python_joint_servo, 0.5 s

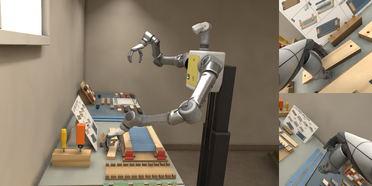R joints 40 77 -2 139 83 -97 50, 503 -323 1366, 0 1 -100, 98 21 0, 62, tips 12 12 134, 25 90 136, 6 89 136, -11 90 131. L joints 31 42 -55 83 23 -44 50, 683 281 859, 0 0 -100, -99 13 0, 52, tips 13 -16 134, 26 -85 136, 7 -85 136, -11 -44 71. Torso joints 905. Base. Camera 748 1664 1475, -14 -97 -18, -99 14 6
right.servo_j([0.699, 1.340, -0.028, 2.425, 1.449, -1.685, 0.880])
right.gripper.move(0.062)
right.move_thumb(0.012, 0.012, 0.134)
right.move_index(0.025, 0.090, 0.136)
right.move_middle(0.006, 0.089, 0.136)
right.move_ring(-0.011, 0.090, 0.131)
left.servo_j([0.539, 0.738, -0.964, 1.450, 0.406, -0.770, 0.865])
left.gripper.move(0.052)
left.move_thumb(0.013, -0.016, 0.134)
left.move_index(0.026, -0.085, 0.136)
left.move_middle(0.007, -0.085, 0.136)
left.move_ring(-0.011, -0.044, 0.071)
torso.move(0.905)
base.move(0.000, 0.000, 0.000)

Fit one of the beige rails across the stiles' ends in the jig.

left.servo_j([0.540, 0.742, -0.963, 1.458, 0.409, -0.776, 0.865])
left.gripper.move(0.028)
left.move_thumb(0.014, -0.022, 0.134)
left.move_index(0.026, -0.076, 0.136)
left.move_middle(0.007, -0.076, 0.136)
